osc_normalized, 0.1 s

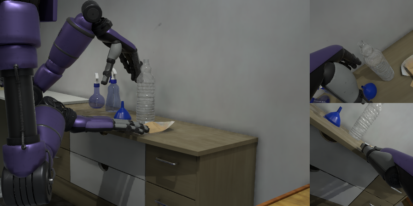R 564 -87 658, 41 -9 -91, 89 -18 42, 52, tips 97 182 130, 47 251 169, 10 268 179, -31 254 170, -70 215 149. L 759 84 952, 0 0 -100, -100 0 0, 168, tips 26 18 216, 37 -182 218, 7 -183 219, -22 -184 213, -49 -181 180. Camera -409 -1448 1123, 66 74 -14, 75 -66 2

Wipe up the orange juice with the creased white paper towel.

[0.009, -0.037, 0.002, 0.000, 0.000, 0.000, 0.40, 0.000, 0.000, 0.000, 0.000, 0.000, 0.000, 0.000, 0.000, 0.000, 0.000, 0.000, 0.000, 0.000, 0.000, 0.000, 0.000, 0.000, 0.000, 0.000, 0.000, 0.000, -1.00, 0.000, 0.000, 0.000, 0.000, 0.000, 0.000, 0.000, 0.000, 0.000, 0.000, 0.000, 0.000, 0.000, 0.000, 0.000]
